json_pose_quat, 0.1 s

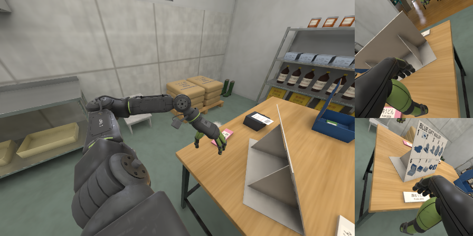R 371 -275 169, 8 12 -99, 51 85 14, 81, tips 15 -1 124, 21 94 126, 4 95 125, -12 95 122, -27 93 108. L 370 267 164, 7 -13 -99, -50 86 -14, 81, tips 15 1 124, 21 -94 126, 4 -95 125, -12 -95 122, -27 -94 107. Base. Head 54 35. Camera 71 74 556, 47 66 -58, 81 -58 0
{"right": {"position": [0.371, -0.275, 0.169], "rotation": [0.021, 0.264, 0.962, 0.066], "gripper": 0.081, "thumb": [0.015, -0.001, 0.124], "index": [0.021, 0.094, 0.126], "middle": [0.004, 0.095, 0.125], "ring": [-0.012, 0.095, 0.122], "little": [-0.027, 0.093, 0.108]}, "left": {"position": [0.370, 0.267, 0.164], "rotation": [0.016, -0.258, 0.963, -0.070], "gripper": 0.081, "thumb": [0.015, 0.001, 0.124], "index": [0.021, -0.094, 0.126], "middle": [0.004, -0.095, 0.125], "ring": [-0.012, -0.095, 0.122], "little": [-0.027, -0.094, 0.107]}, "base": [0.000, 0.000, 0.000], "head": [0.949, 0.618]}

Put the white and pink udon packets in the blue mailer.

{"right": {"position": [0.371, -0.275, 0.168], "little": [-0.028, 0.096, 0.106]}, "left": {"rotation": [0.017, -0.258, 0.963, -0.069], "index": [0.021, -0.095, 0.126], "little": [-0.027, -0.096, 0.107]}, "base": [0.020, 0.037, -0.088]}
